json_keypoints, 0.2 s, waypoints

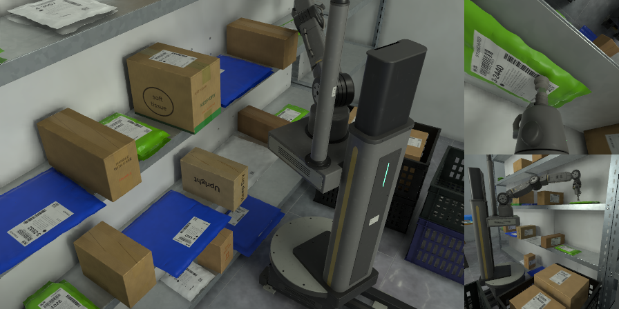R 648 -338 993, 16 -4 -99, -92 37 -16, 0. Base. Camera -913 1046 1781, 67 -43 -60, -54 -84 0
{"arm": {"points": [628.9, -334.1, 1111.6, 657.0, -342.1, 994.8, 638.7, -334.7, 991.6]}, "base": [0.0, 0.0, 0.000]}

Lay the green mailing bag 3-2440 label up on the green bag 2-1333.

{"arm": {"points": [628.8, -334.0, 1109.6, 657.0, -342.0, 992.8, 638.7, -334.7, 989.5]}}
